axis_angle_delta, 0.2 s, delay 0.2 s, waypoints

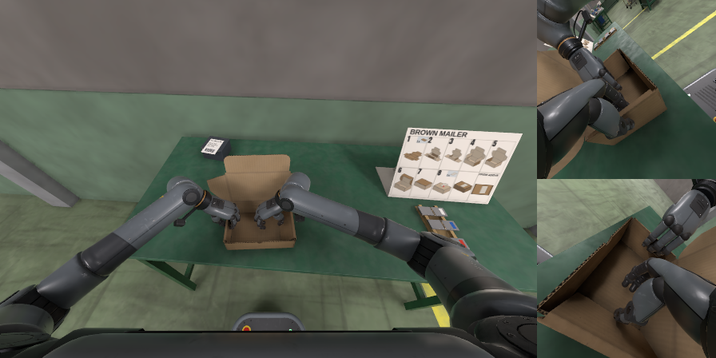R 452 -12 33, 1 -14 -99, -4 99 -14, 45, tips 17 16 124, 26 78 125, 6 78 124, -15 78 121. L 435 148 59, 0 0 -100, -1 100 0, 3, tips 17 -37 123, 24 -57 124, 6 -57 124, -13 -57 120. Base. Head 0 49. Camera 127 -1 667, 66 0 -75, 0 -100 0

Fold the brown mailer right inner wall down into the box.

right position: 0.0 0.6 0.6; rotation: 0.14 0.99 0.07 0.1; gripper: 4.1; thumb: 0.0 0.3 -0.1; index: 0.0 -0.3 0.0; middle: 0.0 -0.1 0.0; ring: 0.0 -0.2 0.0
left position: -0.2 0.2 -0.8; rotation: 0.24 0.83 -0.50 0.5; gripper: 0.0; thumb: 0.3 -2.6 -1.1; index: -0.1 1.5 -0.6; middle: 0.0 0.8 -0.3; ring: 0.0 0.3 -0.1
base: 0.0 0.0 -0.1
head: -0.2 0.1
